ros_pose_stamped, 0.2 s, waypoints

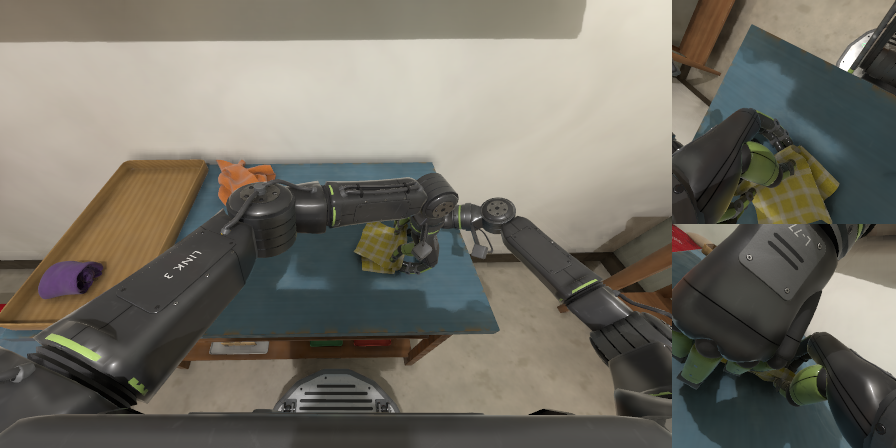R 504 -180 788, 16 44 -88, 31 83 47, 0, tips 16 41 123, 24 56 125, 6 55 125, -10 43 56, -22 42 51. L 405 -157 793, 18 50 -85, 29 80 53, 17, tips 15 -32 124, 24 -65 125, 6 -64 125, -10 -40 65, -21 -39 59. Base. Head 0 51. Camera 98 -3 1332, 62 0 -78, 0 -100 0
right_pose: {position: {x: 0.5042, y: -0.1804, z: 0.7877}, orientation: {x: 0.171, y: 0.955, z: 0.240, w: 0.041}}
right_gripper: {position: 0.0000}
right_thumb: {thumb_x: 0.0156, thumb_y: 0.0408, thumb_z: 0.1231}
right_index: {index_x: 0.0236, index_y: 0.0563, index_z: 0.1247}
right_middle: {middle_x: 0.0063, middle_y: 0.0553, middle_z: 0.1249}
right_ring: {ring_x: -0.0100, ring_y: 0.0433, ring_z: 0.0557}
right_little: {little_x: -0.0219, little_y: 0.0418, little_z: 0.0508}
left_pose: {position: {x: 0.4051, y: -0.1567, z: 0.7934}, orientation: {x: 0.168, y: 0.946, z: 0.272, w: 0.049}}
left_gripper: {position: 0.0168}
left_thumb: {thumb_x: 0.0151, thumb_y: -0.0325, thumb_z: 0.1238}
left_index: {index_x: 0.0236, index_y: -0.0645, index_z: 0.1253}
left_middle: {middle_x: 0.0063, middle_y: -0.0639, middle_z: 0.1248}
left_ring: {ring_x: -0.0098, ring_y: -0.0404, ring_z: 0.0654}
left_little: {little_x: -0.0212, little_y: -0.0391, little_z: 0.0590}
base: {forward: 0.0000, left: 0.0000, turn_left: 0.000}
head: {pan: 0.002, tilt: 0.899}

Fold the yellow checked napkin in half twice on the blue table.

right_pose: {position: {x: 0.5043, y: -0.1803, z: 0.7878}, orientation: {x: 0.171, y: 0.955, z: 0.240, w: 0.041}}
right_thumb: {thumb_x: 0.0172, thumb_y: 0.0556, thumb_z: 0.1172}
right_index: {index_x: 0.0220, index_y: 0.0482, index_z: 0.1217}
right_middle: {middle_x: 0.0055, middle_y: 0.0470, middle_z: 0.1206}
right_ring: {ring_x: -0.0104, ring_y: 0.0429, ring_z: 0.0557}
right_little: {little_x: -0.0215, little_y: 0.0417, little_z: 0.0510}
left_gripper: {position: 0.0065}
left_thumb: {thumb_x: 0.0161, thumb_y: -0.0425, thumb_z: 0.1208}
left_index: {index_x: 0.0226, index_y: -0.0595, index_z: 0.1234}
left_middle: {middle_x: 0.0063, middle_y: -0.0589, middle_z: 0.1228}
left_ring: {ring_x: -0.0098, ring_y: -0.0404, ring_z: 0.0634}
left_little: {little_x: -0.0212, little_y: -0.0391, little_z: 0.0571}
base: {forward: 0.0001, left: 0.0000, turn_left: 0.000}
head: {pan: 0.002, tilt: 0.897}
